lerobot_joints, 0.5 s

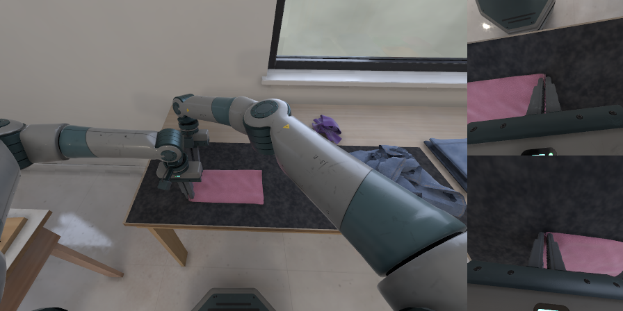R joints 81 -18 -110 35 -67 86 52, 601 154 18, -33 -3 -94, -2 -100 3, 8. L joints 77 40 -101 119 72 -76 80, 490 159 16, 0 -4 -100, 3 100 -4, 4. Torso joints 721. Base. Head 0 49. Camera 133 2 643, 66 0 -75, 0 -100 0
{"right_j1.pos": 80.7, "right_j2.pos": -17.8, "right_j3.pos": -110.4, "right_j4.pos": 35.1, "right_j5.pos": -66.5, "right_j6.pos": 85.6, "right_j7.pos": 51.6, "right_grip.pos": 6, "left_j1.pos": 77.1, "left_j2.pos": 39.8, "left_j3.pos": -100.7, "left_j4.pos": 119.1, "left_j5.pos": 72.0, "left_j6.pos": -76.4, "left_j7.pos": 80.3, "left_grip.pos": 3, "t1.pos": 721.0, "forward.pos": 0.0, "left.pos": 0.0, "turn_left.pos": 0.0, "pan.pos": 0.0, "tilt.pos": 48.8}

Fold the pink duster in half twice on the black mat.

{"right_j1.pos": 84.9, "right_j2.pos": -10.8, "right_j3.pos": -108.4, "right_j4.pos": 47.9, "right_j5.pos": -65.4, "right_j6.pos": 83.4, "right_j7.pos": 56.0, "right_grip.pos": 4, "left_j1.pos": 80.6, "left_j2.pos": 36.8, "left_j3.pos": -100.1, "left_j4.pos": 120.6, "left_j5.pos": 75.2, "left_j6.pos": -80.8, "left_j7.pos": 84.0, "left_grip.pos": 4, "t1.pos": 720.6, "forward.pos": 0.0, "left.pos": 0.1, "turn_left.pos": 0.0, "pan.pos": 0.0, "tilt.pos": 48.8}
